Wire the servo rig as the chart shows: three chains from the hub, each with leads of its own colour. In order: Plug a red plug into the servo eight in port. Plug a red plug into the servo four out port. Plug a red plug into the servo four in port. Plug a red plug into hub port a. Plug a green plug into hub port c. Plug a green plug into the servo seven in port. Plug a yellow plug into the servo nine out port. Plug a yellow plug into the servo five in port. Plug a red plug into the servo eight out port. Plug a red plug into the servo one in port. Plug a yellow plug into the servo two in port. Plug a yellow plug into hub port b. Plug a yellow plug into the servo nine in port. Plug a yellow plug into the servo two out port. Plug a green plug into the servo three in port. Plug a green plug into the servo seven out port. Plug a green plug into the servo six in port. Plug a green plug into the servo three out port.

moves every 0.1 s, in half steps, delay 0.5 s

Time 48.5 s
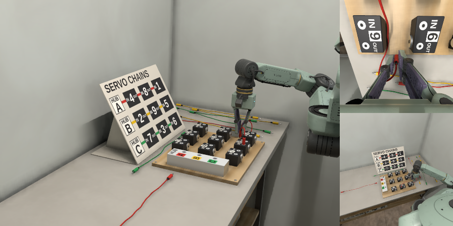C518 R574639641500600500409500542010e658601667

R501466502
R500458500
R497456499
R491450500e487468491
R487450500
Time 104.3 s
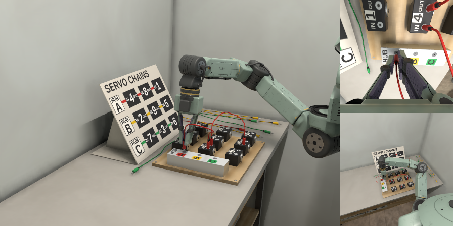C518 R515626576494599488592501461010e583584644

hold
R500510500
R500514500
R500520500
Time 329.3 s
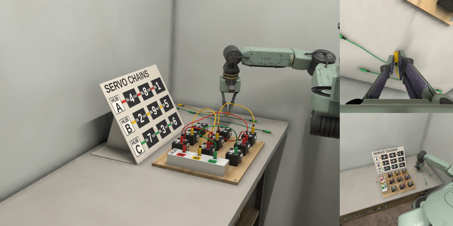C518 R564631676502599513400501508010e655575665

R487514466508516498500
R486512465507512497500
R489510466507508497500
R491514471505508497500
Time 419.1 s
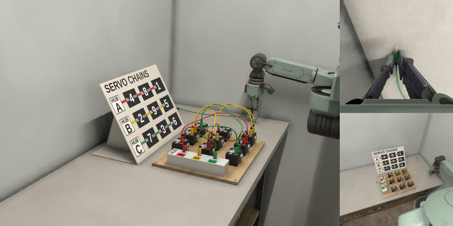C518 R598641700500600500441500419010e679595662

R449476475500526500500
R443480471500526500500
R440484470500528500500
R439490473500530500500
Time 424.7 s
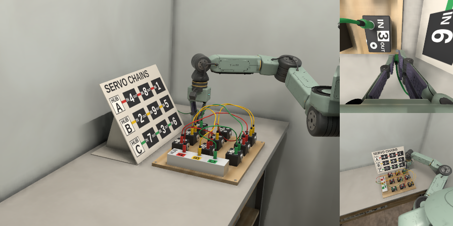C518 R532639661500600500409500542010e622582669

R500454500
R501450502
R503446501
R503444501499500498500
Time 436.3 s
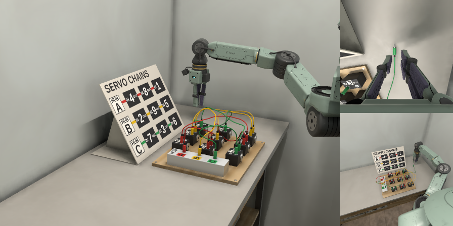C518 R534629695500600500559500581022e619578667

hold
R502506495
R506512489500498500500
R507520486
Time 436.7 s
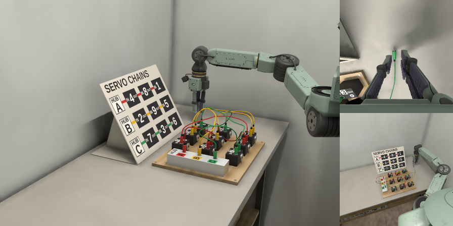C518 R534636695499600500560500580022e620581668

R507524486499498498500
R504526489499498498500
R500526496500498500500
R500524500
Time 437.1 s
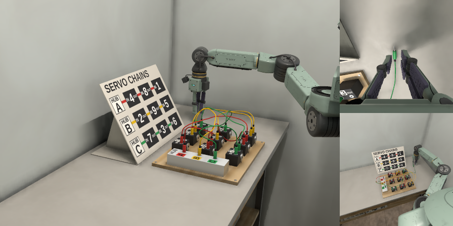C518 R534637694499600500560500580022e621581668

R503518501
R502510499
R500504500
hold
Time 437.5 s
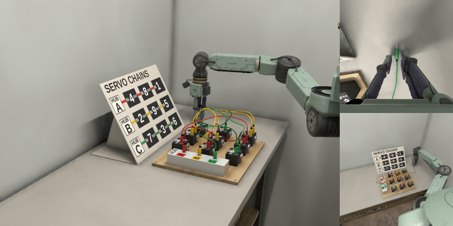C518 R535643691500600500559500581022e623584669

hold
R498500501
R498502501500500500486
hold
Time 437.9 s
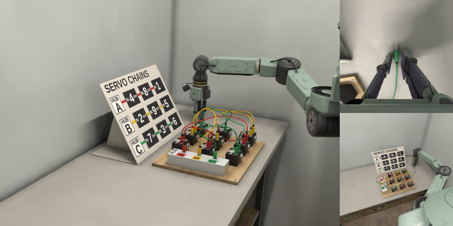C518 R536646691500600500559500581022e623585670

hold
hold
hold
hold
R500500500500500500497
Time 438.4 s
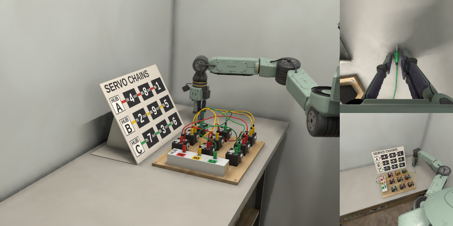C518 R535646692500600500559500581020e623585670

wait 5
R500486500
R500472500
R500468500
R501474502500498500500
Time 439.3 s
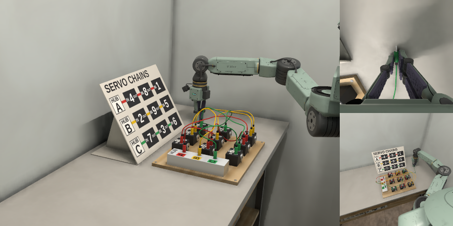C518 R535646692500600500559500581010e623585670

R498480501500490500500
R497486499500484500500
R497488499500478500500
R497490499500476500500
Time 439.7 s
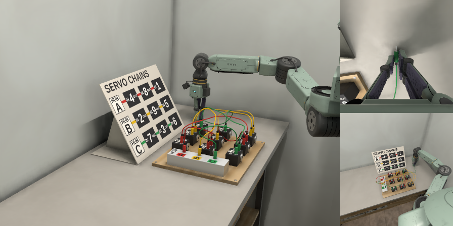C518 R535642692500600500559500581010e623584669

R497490497500476500500
R497490497500474500500
R497490497500472500500
R496490495500470500500
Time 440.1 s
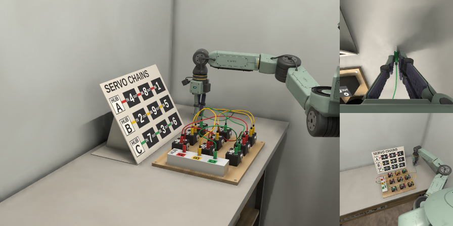C518 R535638692500600500551500586010e622582669

R495490494500468500500
R495492494500466500500
R496494495500466500500
R497496493500466500500
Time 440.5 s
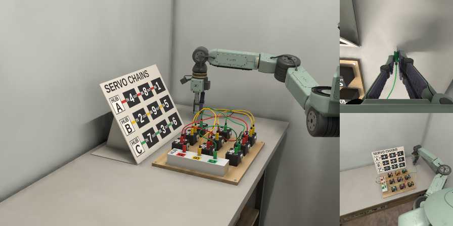C518 R534636691500600500531500595010e621582668

R498498492501464497500
R500500491502464495500
R501502488504464494500
R502502486503462492500
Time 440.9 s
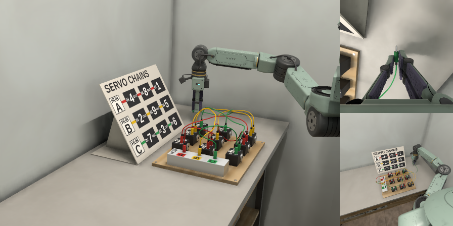C518 R533634690500600500506500600010e621582668

R503502483503462492500
R504504480503464492500
R505504478504466494500
R505504478504466494500
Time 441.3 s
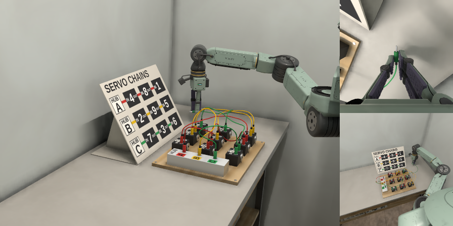C518 R533634688502600501482499598010e620582668

R505506478504466494500
R503508479501466493500
R504506480501470493500
R504506480504472494500
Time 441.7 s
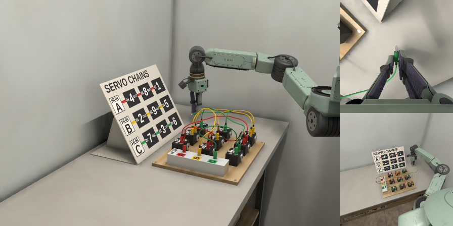C518 R534634684507600505456499590010e619582668

R503506479506472493500
R503508477508474494500
R503510477508476494500
R504510476508478494500
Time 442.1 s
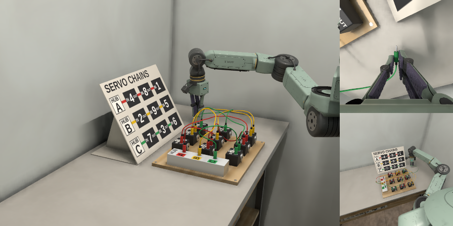C518 R535636680510599509434499575010e619581668

R503510477508480494500
R501510478508482494500
R498512481506482495500
R498516486506484495500
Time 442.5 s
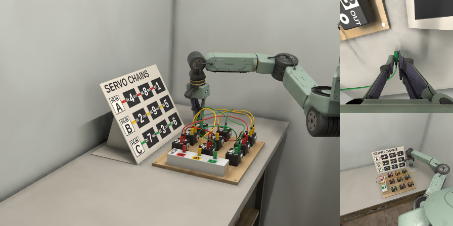C518 R536637675512598517420499560010e619580667

R497520488505490497500
R496522491502496499500
R499516494
hold
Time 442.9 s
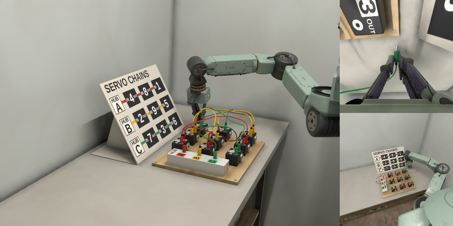C518 R536640670513596525412500547010e618579667

hold
hold
hold
R497498497
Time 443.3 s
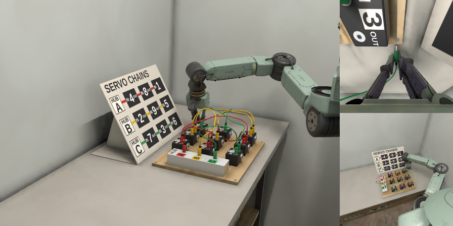C518 R535644668513595528409500542010e616580667

R494498496
R495500494
R495502494
R497500495498500501500
R497498495496500502500
R497496495495500503500
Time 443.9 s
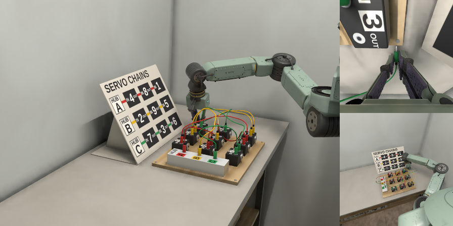C518 R535644667513595528409500542010e616580667

R497494495493500503500
R497492493491500504500
R496490491489498505500
R495488489488498508500
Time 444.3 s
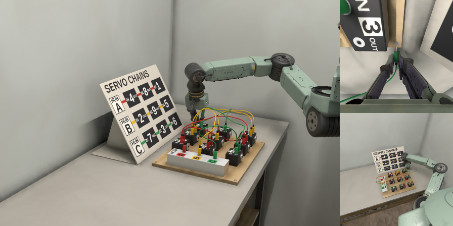C518 R534644667513595528409500542010e615580667

R494488487488500508500
R494490487485500507500
R492490486485498507500
R492492486485498507500
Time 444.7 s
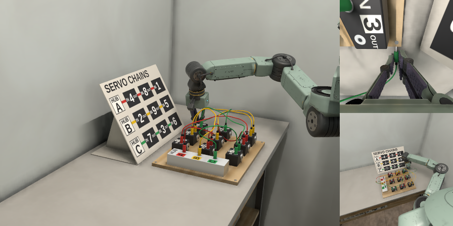C518 R534643667512596524410500543010e616581667

R494494487485500507500
R495494489485500507500
R495494489487500506500
R493496490487500506500
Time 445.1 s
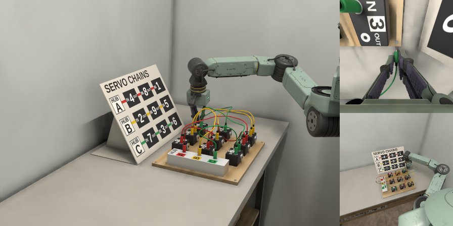C518 R534641665507598516409500542011e619582668

R493498490489500505500
R497500495493500503500
R498502496
hold
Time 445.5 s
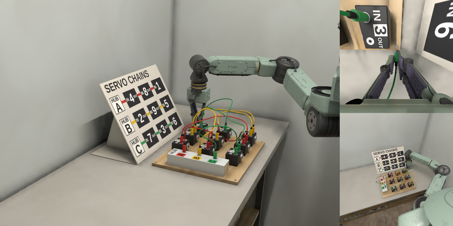C518 R533639663503600508409500542010e620584669

hold
R501496502
R502490504500500500495
R503480503
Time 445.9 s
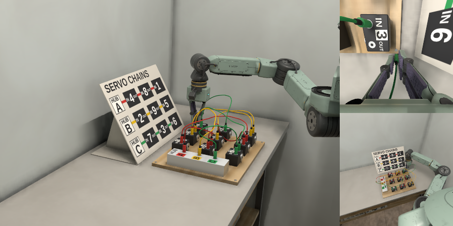C518 R532639662500600501409500542010e621586670

R503472501
R503464501502500499500
R502458499504500498500
R503452492509500496500
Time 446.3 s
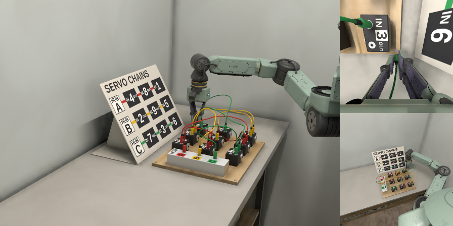C518 R532639662500600500409500542010e621586670

R505448482515500493500
R506464466516500492500
R509484456514500492500
R512496455512500492500
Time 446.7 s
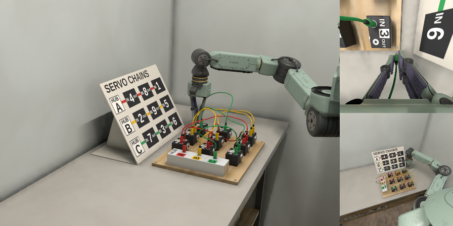C518 R532633662500600501409500542010e622583669

R516502458509500496500
R517508466
R515514475
R509510487
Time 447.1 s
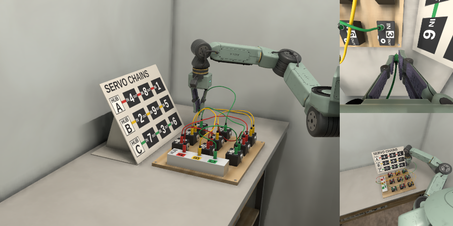C518 R533623658504599510409499542010e619575666

R502504495
hold
hold
R500502500
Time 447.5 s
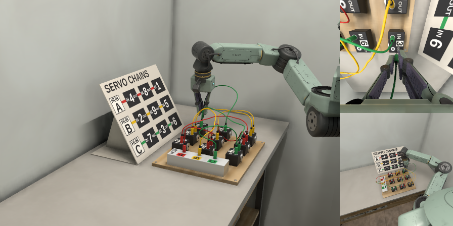C518 R537624648507598517409499542010e619572664

R501506502
R501506502
R500506500
R500506500
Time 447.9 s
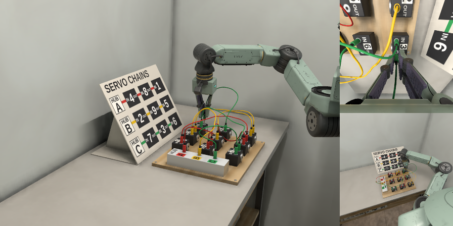C518 R538625647507598516409500542010e619572664

R500508500
R500508500
R501508502
R501506502
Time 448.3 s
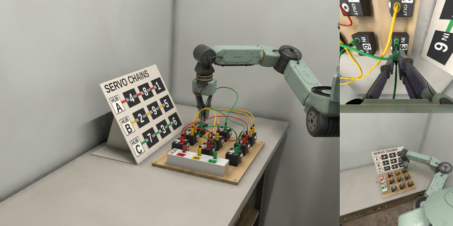C518 R538626647507598516409500542010e619572664

hold
hold
R500508500
R500514500
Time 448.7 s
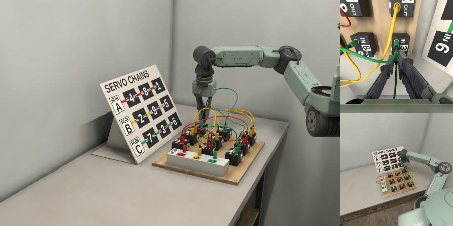C518 R538627647507598516409500542010e619573665

R501514502
R501516502
R501518502
R501520502
hold
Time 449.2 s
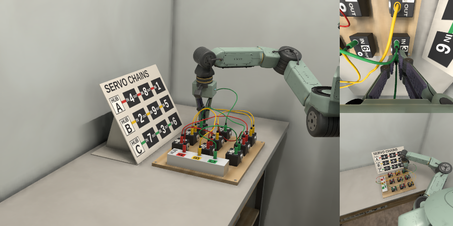C518 R538628647507598516409500542010e619573665

R501516502
hold
hold
R501504502
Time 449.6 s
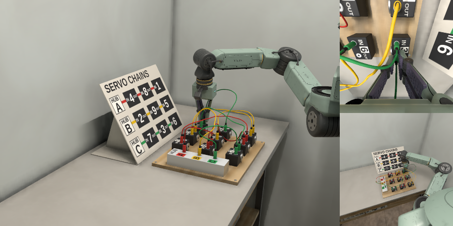C518 R538630647507598517409499542010e619574665

R502496504
R502494504
hold
R501494502
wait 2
